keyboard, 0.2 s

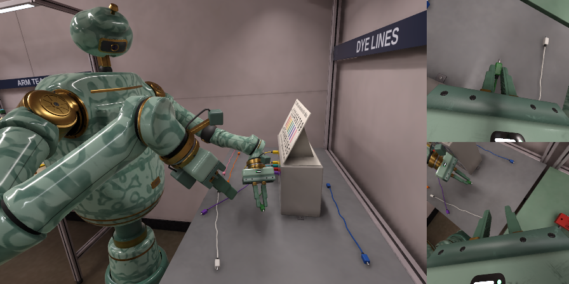R 6 223 417, 54 78 33, 53 -1 -85, 30. L 133 432 685, 1 79 -61, -100 0 -1, 13. Base. Camera 528, -2 28 96, 100 8 0

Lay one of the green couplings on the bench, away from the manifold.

L> a13 r2 s37 e4 x13
